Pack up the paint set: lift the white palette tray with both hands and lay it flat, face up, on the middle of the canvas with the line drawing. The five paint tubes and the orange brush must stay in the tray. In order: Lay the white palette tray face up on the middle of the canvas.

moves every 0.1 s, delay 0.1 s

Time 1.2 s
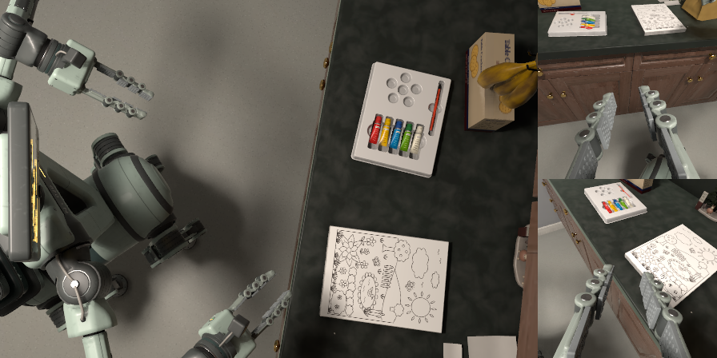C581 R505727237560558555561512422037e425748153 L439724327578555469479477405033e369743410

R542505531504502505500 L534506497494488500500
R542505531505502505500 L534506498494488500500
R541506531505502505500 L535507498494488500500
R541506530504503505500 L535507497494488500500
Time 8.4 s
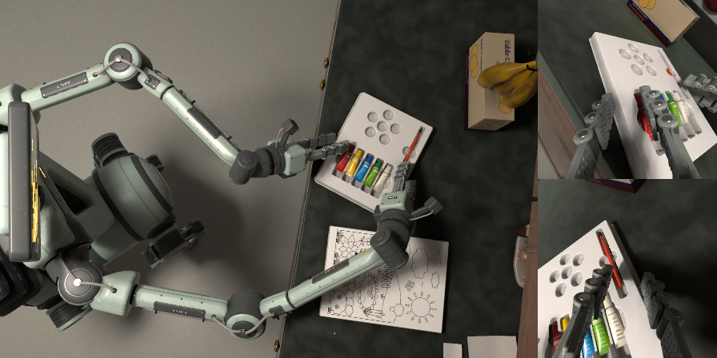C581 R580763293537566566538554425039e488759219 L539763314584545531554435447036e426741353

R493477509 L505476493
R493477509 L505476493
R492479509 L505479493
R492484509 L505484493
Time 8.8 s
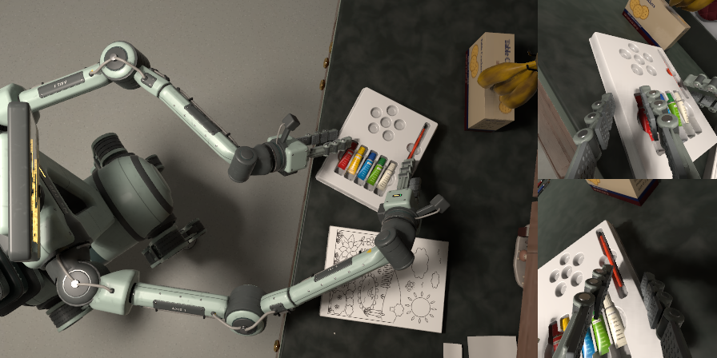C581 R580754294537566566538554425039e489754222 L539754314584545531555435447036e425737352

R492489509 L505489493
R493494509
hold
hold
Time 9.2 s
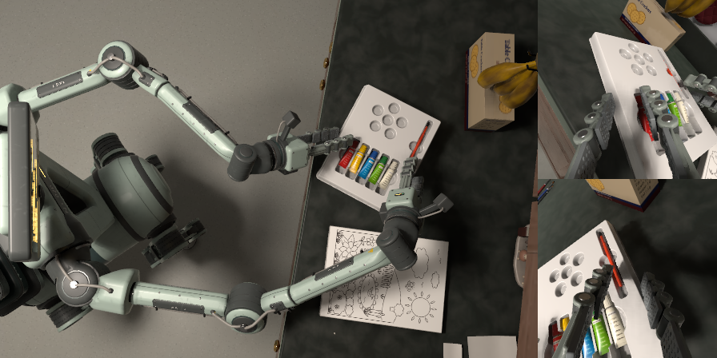C581 R580750293537566566538554425039e489751224 L539750314584545531555435447036e425735351

R491498504502500503500 L505498491498504497500
R489497498502502503500 L504497488498507497500
R487496490502505503500 L504496483498510497500
R486496483502508503500 L505496480498513498500
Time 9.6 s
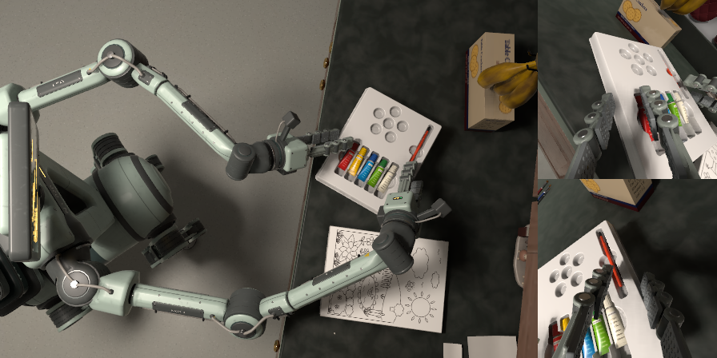C581 R579750290540566564534554423039e489752221 L539750313585545527552435445036e425735352

R484496475502511502500 L505497475499516498500
R481497470502513502500 L505497472499518498500
R480497468502514503500 L505497470498519498500
R480497467502515503500 L505497468497520498500
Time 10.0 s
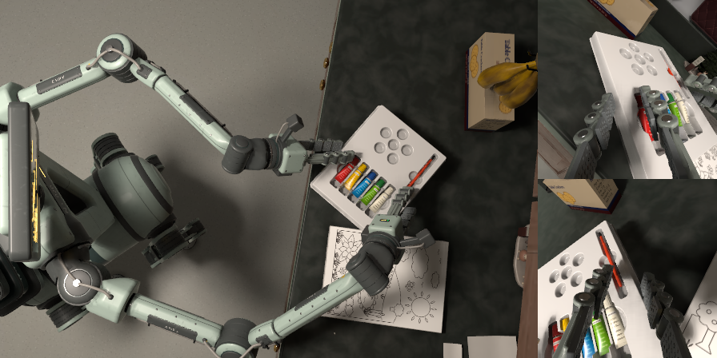C581 R573748273554565553515554417039e482756201 L540749304589546506538435434035e424736357

R480498467502515502500 L506498466498521498500
R480500467502516502500 L506498465498521497500
R480501468502516502500 L506500464497521498500
R480502469502515502500 L507501464497520498500
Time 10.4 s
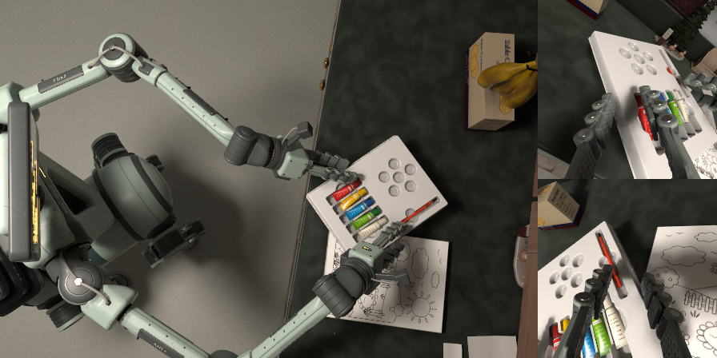C581 R567748256565565538495554416039e475756188 L542749295587546484521435427035e424739357

R481503470503516502500 L507501463498520498500
R481505471503516502500 L507503462498520498500
R483508475502514502500 L507505464497519498500
R485511479502512502500 L506509466497517498500
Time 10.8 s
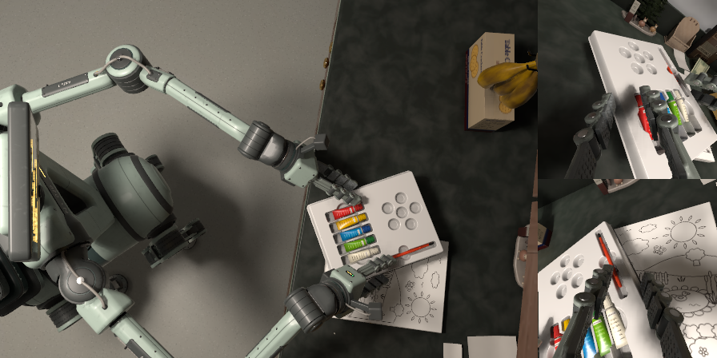C581 R560749240573565521474555421039e465754176 L545750283580546462501435424035e426743352

R488515486502510502500 L504514470497513499500
R491518492502507501500 L502516475498510499500
R495517499502503501500 L500515481498507499500
R497514504 L499512485
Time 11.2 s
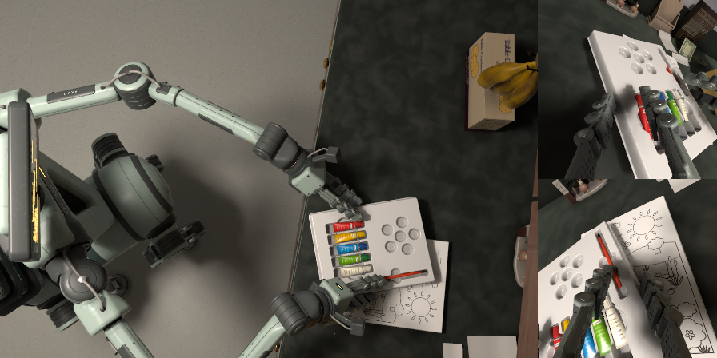C581 R555756231575565509462555426038e457752169 L547757276573546450489435425035e429749345

R498510507 L499508488
R499505507 L498504488498503499500
R499502508 L497501488
hold
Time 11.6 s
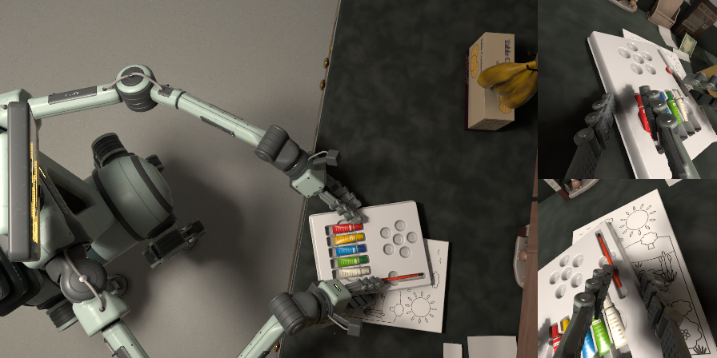C581 R555759230575566509461554426038e455751167 L547760276573545449488435425035e429751345

hold
R500501505 L498501492
R500501501 L497501496
R501500497 L496500501
R502497493502500500500 L496499507
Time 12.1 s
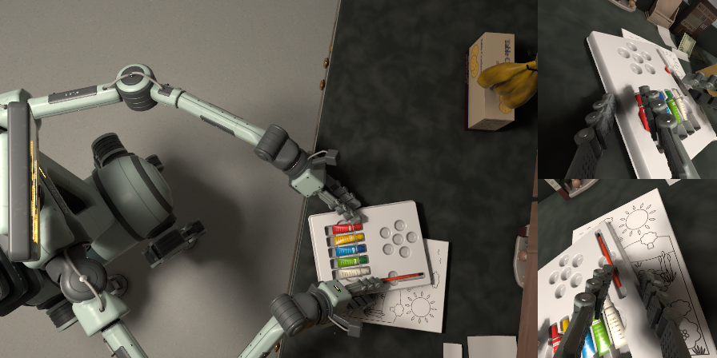C581 R555760230575566510462555426037e454751167 L547760276573545448487434426033e429752345

R502489491 L496494511
R501481495500500500510 L492488513499500500540
R500479500497497500500 L479480520499500500540
R499479505493494500500 L467476528500500500540
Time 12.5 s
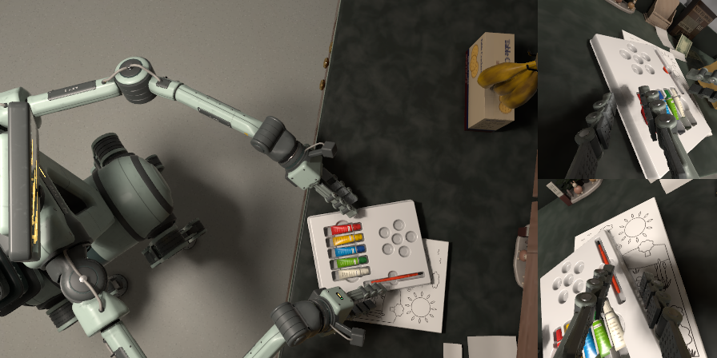C581 R556755227575566511462556426037e454751167 L545757280572544447487433427033e427752351

R496476517486488500500 L460477532500500500540
R495473528480483500500 L457481533500501501540
R494478537477480500500 L455484534500501501540e470494547
R492484541475477499500 L455485533500501500540
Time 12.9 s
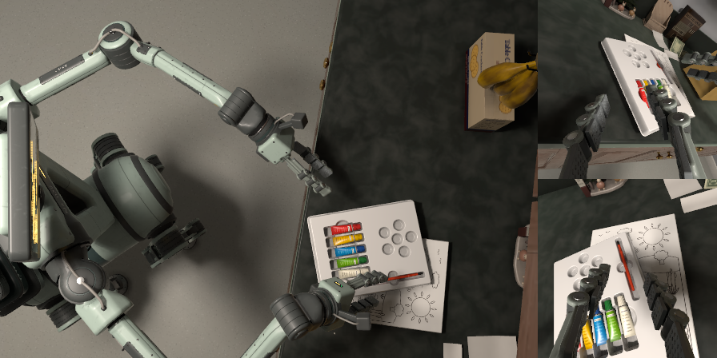C581 R554744234572568511477539411047e465753176 L528747293573544447487433427058e418749372

R491490543474476499500 L458488530500501500540
R492494544475476499500 L464492526500501501540
R492499544475475500500e518490532 L475496518500501501540
R492503544476475500500 L485498511
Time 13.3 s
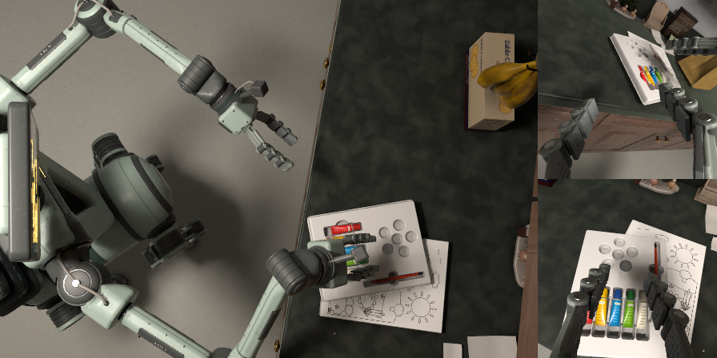C581 R550739256568572510517497401047e479751195 L508742308573543447486433427093e403749391

R492508543476475500500 L493499504
R492513540477475500500
R494517531480476500500 L500500500
R496518521483479501500
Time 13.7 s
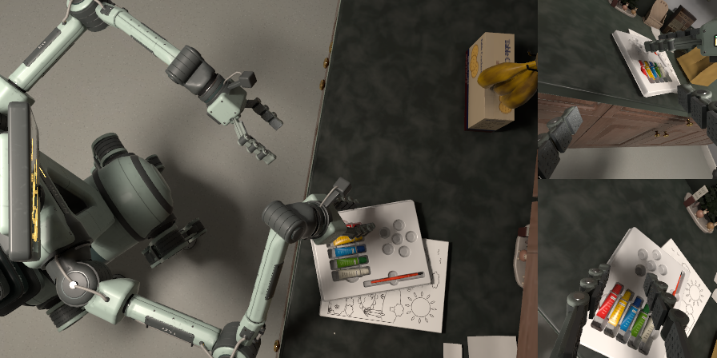C581 R547743272565576508548467419047e484749205 L506741310572543446486433427116e401749392

R497515511488486501500
R499511504493492500500
R500505501497496500500
R500502500
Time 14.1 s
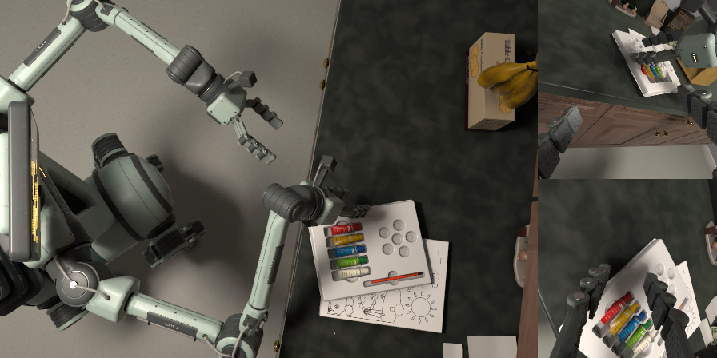C581 R546749278563578507565453440047e485750208 L506741310572544446486433427116e401749392

hold
R500500499501500500500
hold
R500501500
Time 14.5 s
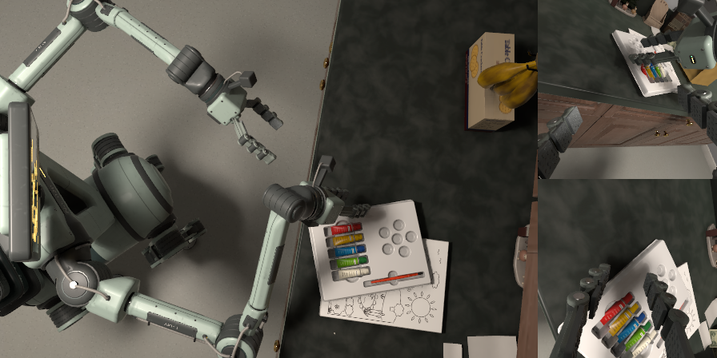C581 R546750278562578508566453441047e485750207 L506741310572544446486433427116e401749392

R500505499500499500500
R500510497
R500514495500499500500
R501516495500498500500
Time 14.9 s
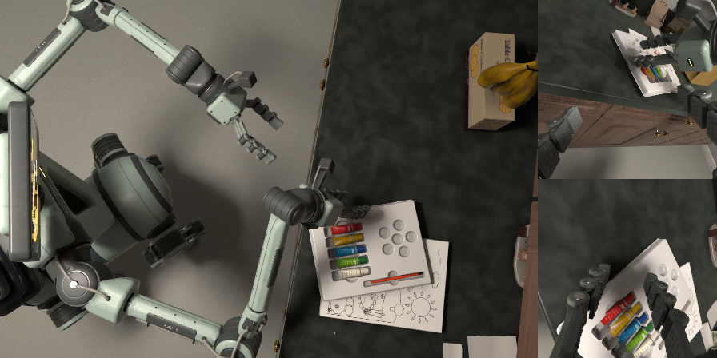C581 R546752278562578508566453441047e484751205 L506741310572544446486433427116e401749392

R503514494
R504510493500500500500
R505505492
R507502491500502500500
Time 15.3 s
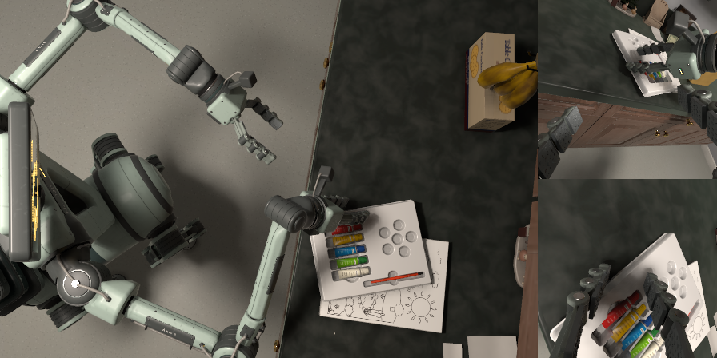C581 R547758275562578509567453442047e482754201 L506741310572544446486433427116e401749392

R513501487500506500500
R519500484500509500500
R521500482500511500500
R521500482500511500500
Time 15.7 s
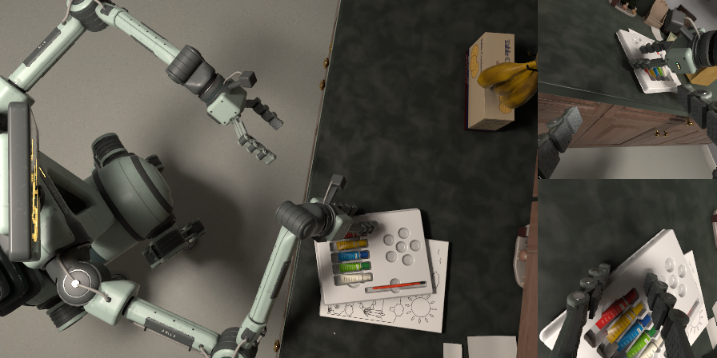C581 R554758268563578503561453436047e482754201 L506741310572544446486433427116e401749392

R521500482500511500500
R520500483500511500500
R515500487500508499500
R509500492500505499500
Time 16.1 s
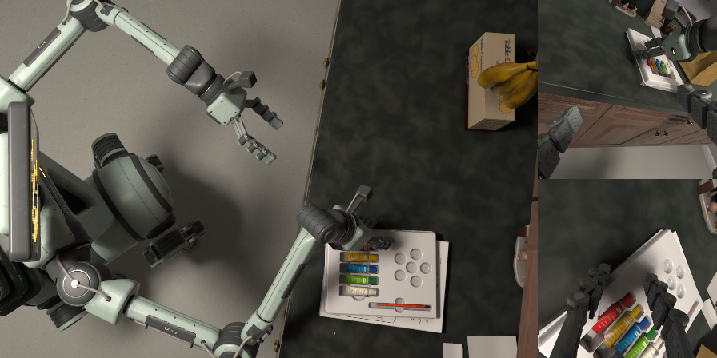C581 R562759261562578494551454427047e483753203 L506741310572544446486433427116e401749392

R504499496
hold
R500500500
hold
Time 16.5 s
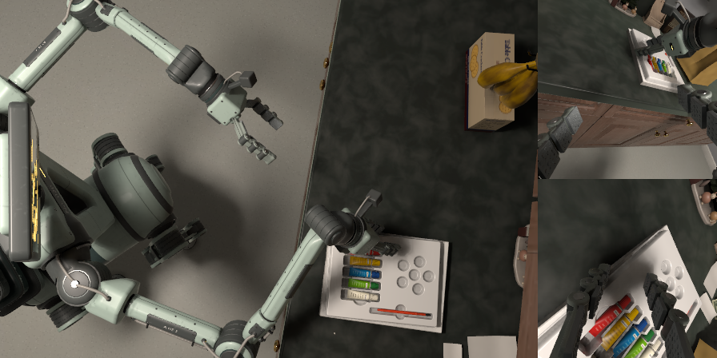C581 R564758259562578491547454425047e484753204 L506741310572544446486433427116e401749392

R500500501
R499499504
R497498507
R496494506
R495487504500500500540
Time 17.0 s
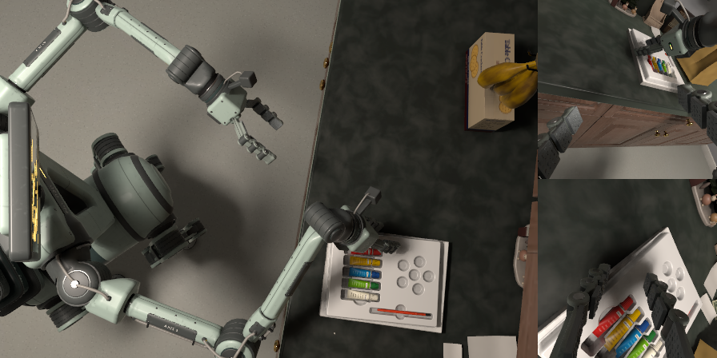C581 R563758261562578491547453425047e484752206 L506741310572544446486433427116e401749392

R491476503500500500540
R485467503500500500540
R479463501500500500540
R475464498500500500540e497476497
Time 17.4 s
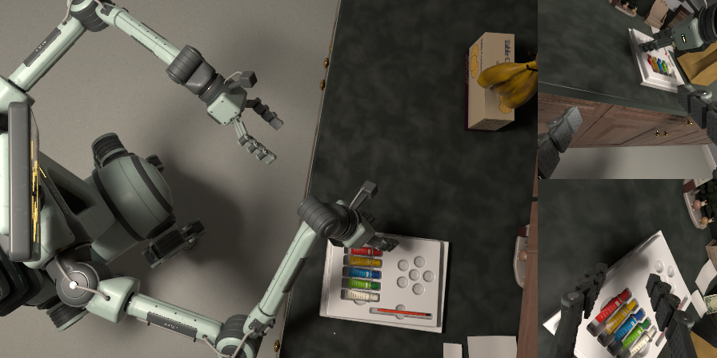C581 R559748262562578491547453425060e485749208 L506741310572544446486433427116e401749392

R474470497499500500540e494473492
R476476496500500500529e493478490
R483485498500500501500e495485494
R489492498e497490497
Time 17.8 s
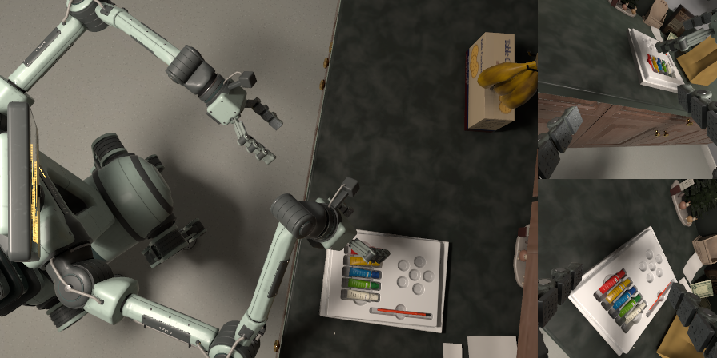C581 R548734261563577491547453425113e483739205 L506741310572544446486433427116e401749392

R495498500e498495498
hold
hold
hold
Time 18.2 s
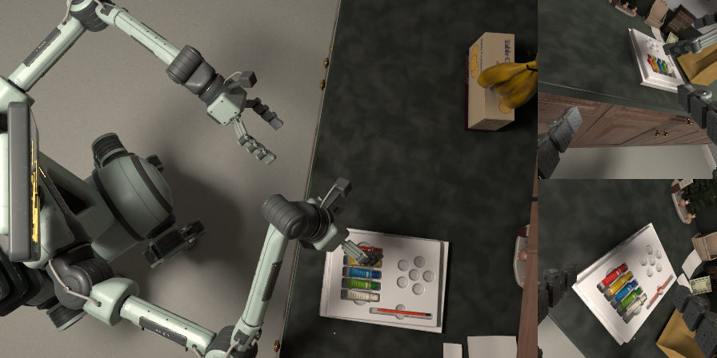C581 R545732261562578490547453425115e482736204 L506741310572544446486433427116e401749392

hold
R500500500
hold
hold
